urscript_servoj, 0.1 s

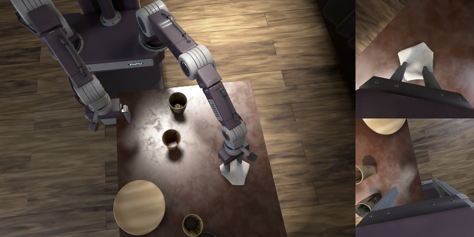R joints -28 27 95 0 58 28, 407 -3 164, 0 0 -100, 0 -100 0, 110. L joints 26 69 50 0 42 1, 599 452 20, 29 14 -95, 45 -90 0, 51. Torso joints 263. Camera 734 205 1038, -33 4 -94, 11 99 0
servoj([-0.4882, 0.4717, 1.6501, -0.0010, 1.0196, 0.4885]) # right
rq_move(0) # right
servoj([0.4546, 1.2055, 0.8694, -0.0042, 0.7353, 0.0092]) # left
rq_move(138) # left
set_torso([0.263])

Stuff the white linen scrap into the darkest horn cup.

servoj([-0.4883, 0.4733, 1.6481, -0.0011, 1.0209, 0.4888]) # right
servoj([0.4543, 1.2314, 0.8390, -0.0052, 0.7358, 0.0091]) # left
